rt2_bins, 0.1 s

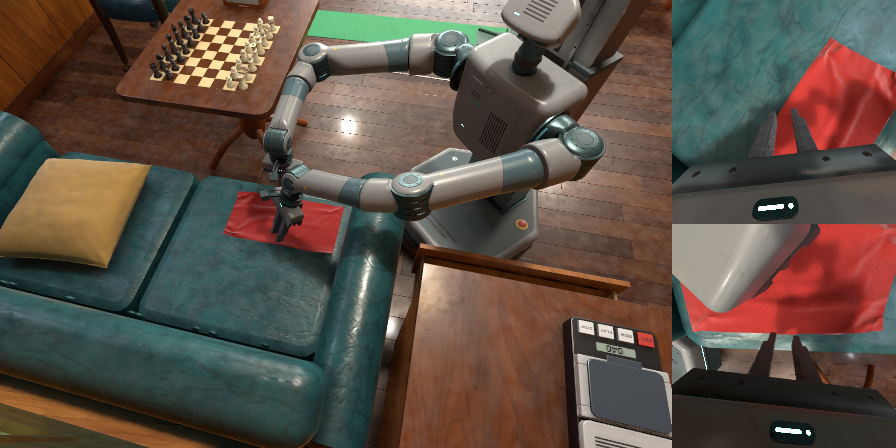R 666 -291 502, 0 0 -100, 63 -78 0, 30. L 785 -162 497, 43 -2 -90, -5 -100 -1, 27. Camera 885 471 1604, -22 -44 -87, -85 52 -5

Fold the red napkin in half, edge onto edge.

0 127 129 121 128 128 130 195 128 129 122 128 128 128 201
